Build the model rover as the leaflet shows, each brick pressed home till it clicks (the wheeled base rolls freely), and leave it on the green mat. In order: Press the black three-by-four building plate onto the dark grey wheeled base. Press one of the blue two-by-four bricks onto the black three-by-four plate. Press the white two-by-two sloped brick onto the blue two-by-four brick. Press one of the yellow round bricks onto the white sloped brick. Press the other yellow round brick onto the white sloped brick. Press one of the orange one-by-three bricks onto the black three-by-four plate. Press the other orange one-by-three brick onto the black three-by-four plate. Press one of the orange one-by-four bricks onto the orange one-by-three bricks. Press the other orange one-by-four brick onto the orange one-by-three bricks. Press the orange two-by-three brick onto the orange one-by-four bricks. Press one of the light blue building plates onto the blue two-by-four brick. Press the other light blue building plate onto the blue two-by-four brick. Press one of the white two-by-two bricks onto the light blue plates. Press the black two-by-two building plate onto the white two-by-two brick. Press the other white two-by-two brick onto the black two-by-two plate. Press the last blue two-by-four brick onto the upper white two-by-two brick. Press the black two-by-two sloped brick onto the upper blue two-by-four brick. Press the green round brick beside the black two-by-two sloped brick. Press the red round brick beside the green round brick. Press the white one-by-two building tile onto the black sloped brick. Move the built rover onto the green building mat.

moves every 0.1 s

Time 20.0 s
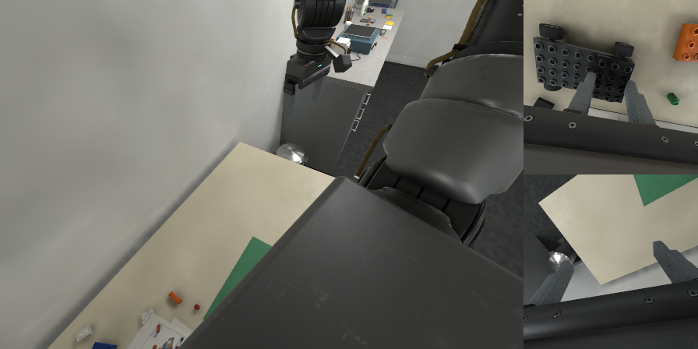C550 R526576370500600500431500428110e577484338 L362699200500600500546500589040e363578164 E453550

L501504500
hold
L501502499
L502502499
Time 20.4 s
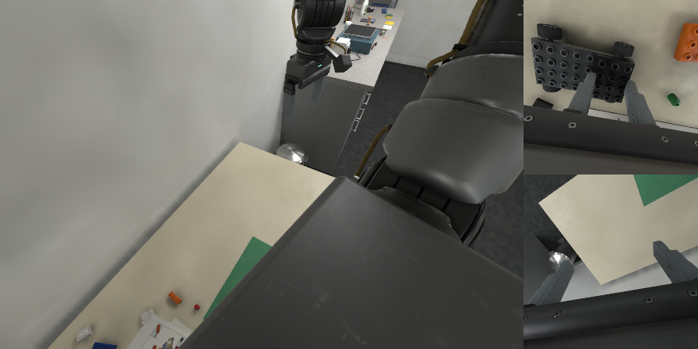C550 R526576370500600500431500428110e577484338 L362700199500600500546500589040e363578164 E453550

hold
hold
L500503499
hold
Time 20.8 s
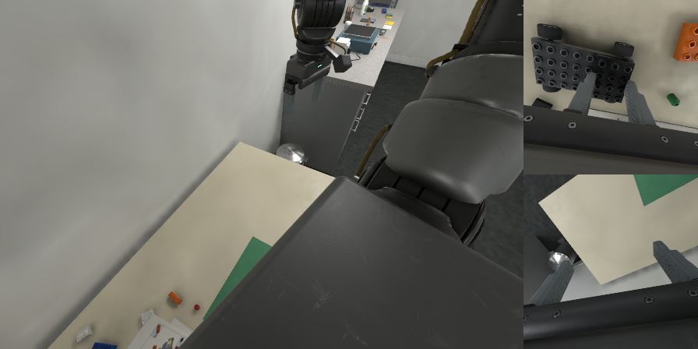C550 R526576370500600500431500428110e577484338 L362700200500600501546500589040e363578164 E453550

hold
hold
hold
L500505499
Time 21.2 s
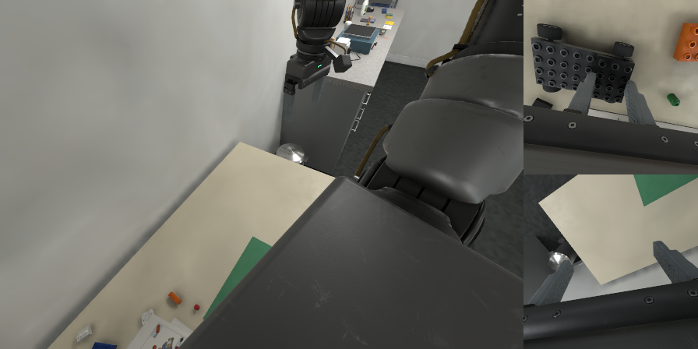C550 R526576370500600500431500428110e576484338 L362700200500600501546500589040e363578164 E453550

L500508499
L500511499
L500514499
L500516498
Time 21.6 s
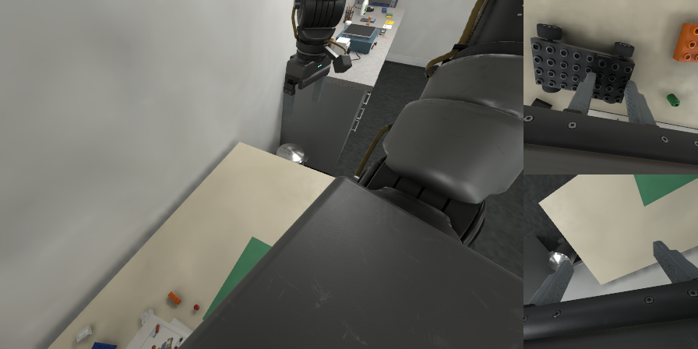C550 R526576370500600500431500428110e575484338 L361700200499600501546500589041e362579165 E453550

L500517498
L500515498
hold
hold
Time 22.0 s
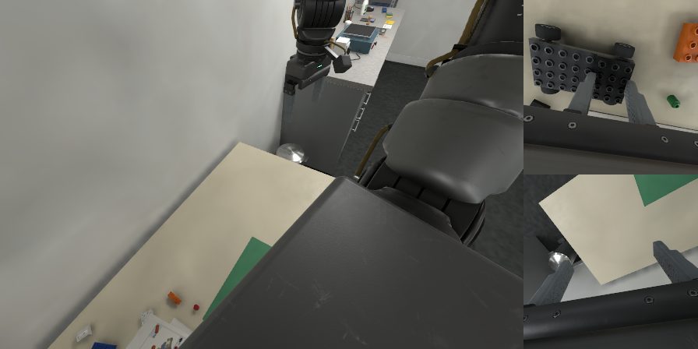C550 R525576370499600500431500428110e575484338 L361701200499600501546500589040e361580165 E453550

hold
hold
hold
hold
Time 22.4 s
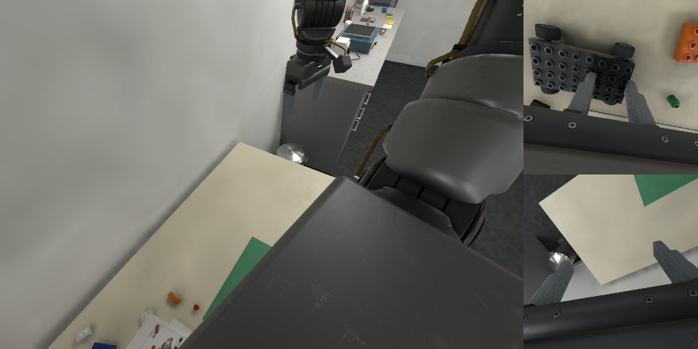C550 R526576370499600500431500428110e575484338 L361701200499600501546500589040e361580165 E453550

hold
L500508498
L501503499500500500500
L501501499
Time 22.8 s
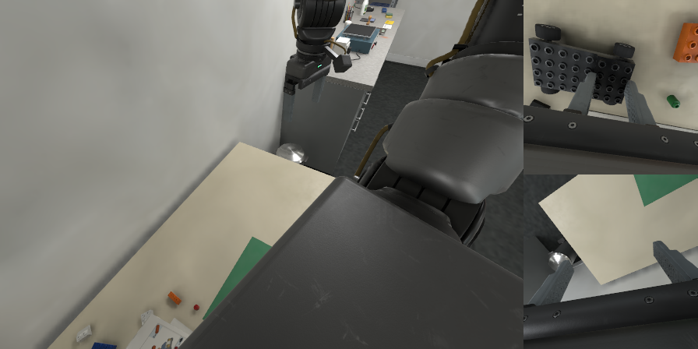C550 R526576370500600500431500428110e576484338 L362701200499600501546500589040e362579165 E453550

L501501500500500500514
L501501500500500500507
hold
hold
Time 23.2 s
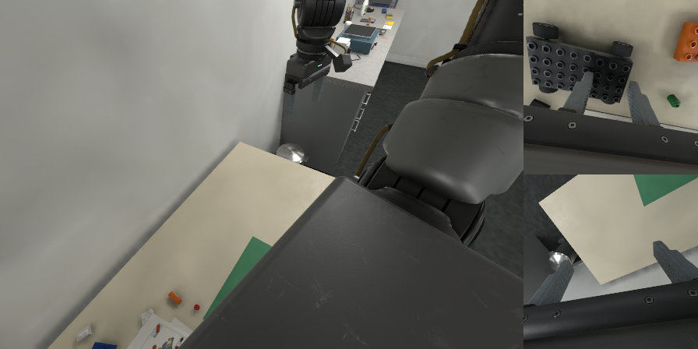C550 R526576370500600500431500428110e576484338 L362701200499600500546500589047e363579165 E453550

L500500500
L499494500
L500487502500499500500
L505482515500497500500
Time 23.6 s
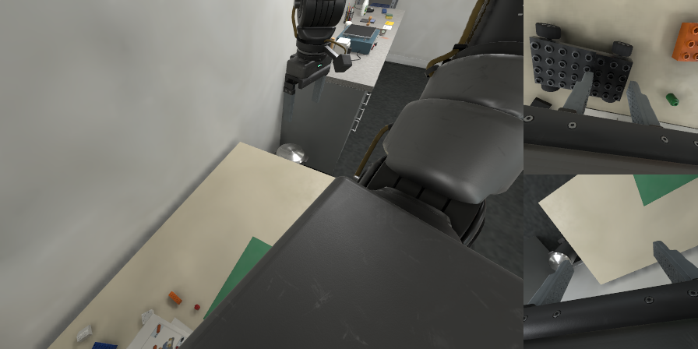C550 R526576370500600500431500428110e577484338 L363699200499600500545500589047e363578164 E453550

L511483531500494500503
L515489546500492500500
L516497554500490500500e495509544
L517504557500489499497
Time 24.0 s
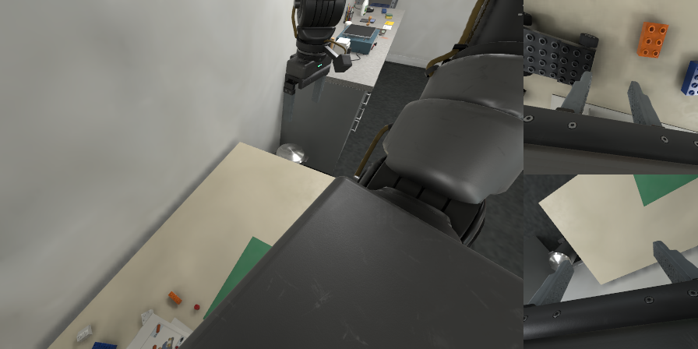C550 R526576370500600500431500428110e577484338 L367694216499600501536500593050e361579174 E453550

L517509556499489499500
L518511555499489499500
L517511555500490500500
L515509550500491500500
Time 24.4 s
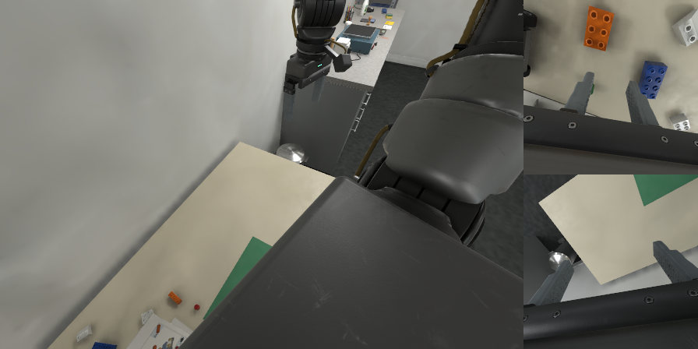C550 R526576370500600500431500428110e577484338 L374698237500600500522500597045e363585193 E453550

L514508543500492500500
L510509531500494500500
L507509522500496500500
L503507511
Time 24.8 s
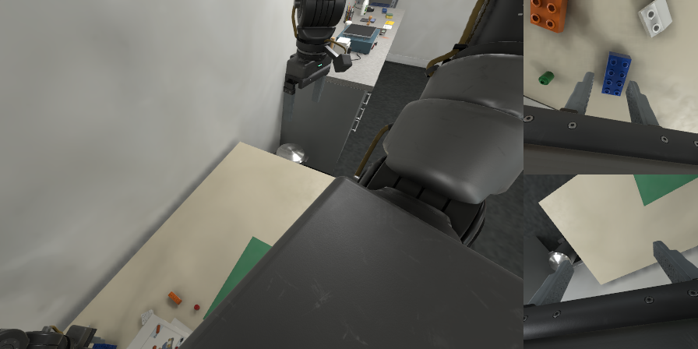C550 R526576370500600500431500428110e577484337 L378701250501600500514500599045e367591205 E453550

hold
hold
hold
E502500
E515502
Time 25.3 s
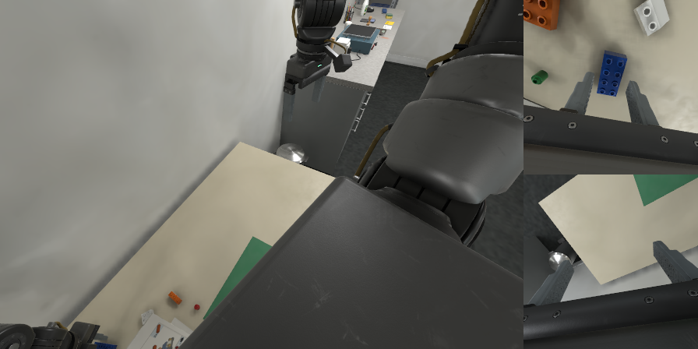C550 R526576370500600500431500428110e577484338 L378702252501600500513500599045e367591207 E453550

E540506
E572511
E604517
E632521
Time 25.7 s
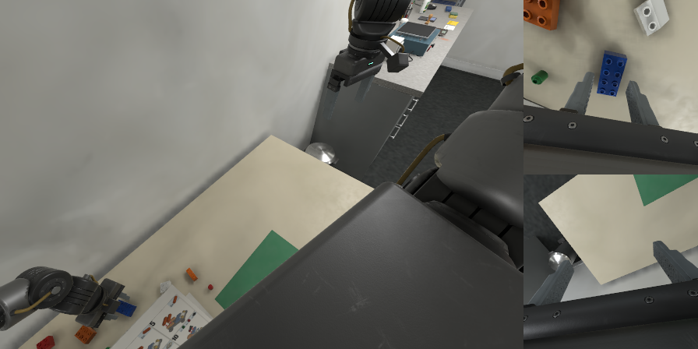C552 R558575360500600500416500446110e600483317 L387701280500600500536500593045e365591239 E467552

E651524
E660525
E658525
E646523
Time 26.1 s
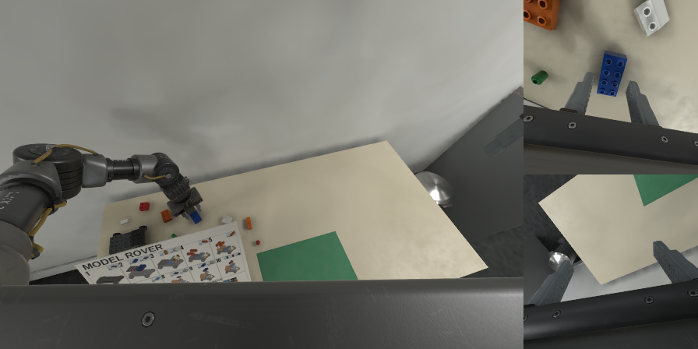C558 R624573301500600500400500507110e631481241 L439699339500600499585500553045e397589319 E504558

E623519
E592514
E556508
hold
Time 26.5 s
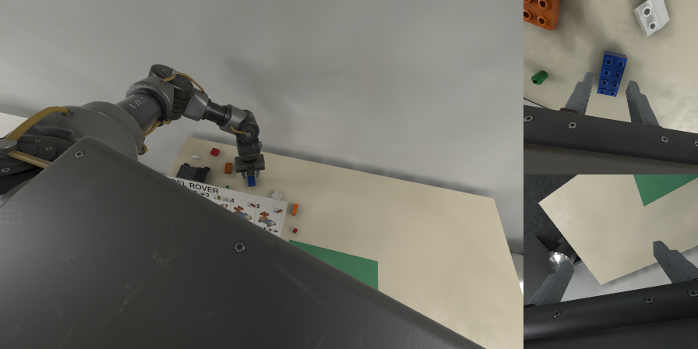C562 R641572241500600500413500550110e622480184 L491698356500600499599500510045e445587356 E530562

hold
hold
hold
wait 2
L500508500501499500500
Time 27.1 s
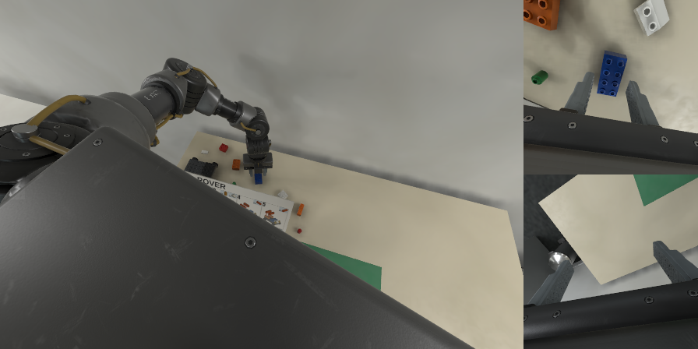C562 R641572236500600500415500553110e620480179 L496698356500600499600500507045e450587358 E532562

L501515500501498500500
L500517500e507509495
L501513500e507505497
L500509500e504503498
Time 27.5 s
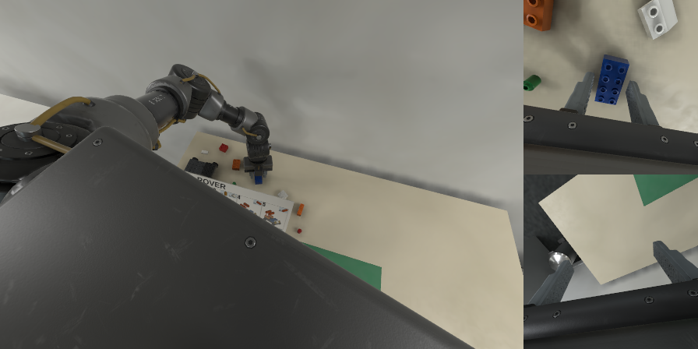C562 R641572236500600500415500553110e620480179 L496703356500600500600500508045e452590357 E532562

L500506499
hold
hold
hold
L501500500500500499471
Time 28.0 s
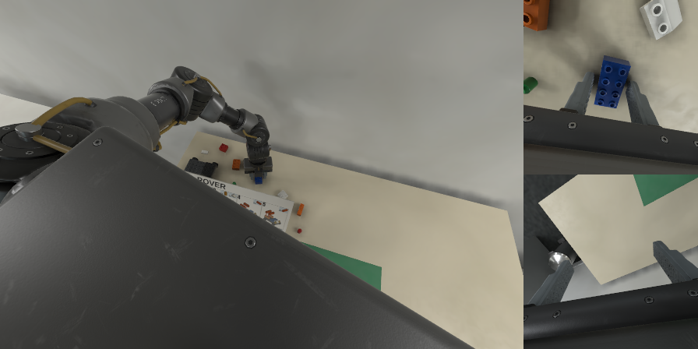C562 R641572236500600500415500553110e620480179 L496705356500600500600500508045e453591356 E532562

hold
L500500500
hold
hold
